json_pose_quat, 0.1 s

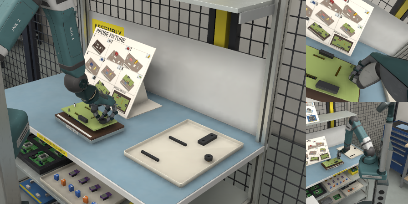R 427 -273 914, 23 13 -97, 51 -86 0, 4, tips 23 37 122, 23 50 123, 4 63 124. Base. Camera -906 -448 1608, 91 -1 -42, 0 -100 1
{"arm": {"position": [0.427, -0.273, 0.914], "rotation": [0.032, -0.956, -0.261, -0.128], "gripper": 0.004, "thumb": [0.023, 0.037, 0.122], "index": [0.023, 0.050, 0.123], "middle": [0.004, 0.063, 0.124]}, "base": [0.000, 0.000, 0.000]}

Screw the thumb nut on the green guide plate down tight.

{"arm": {"position": [0.422, -0.276, 0.914], "rotation": [0.034, -0.961, -0.230, -0.149], "gripper": 0.000, "thumb": [0.019, 0.063, 0.111], "index": [0.020, 0.040, 0.119], "middle": [0.005, 0.045, 0.117]}, "base": [0.000, 0.000, -0.001]}
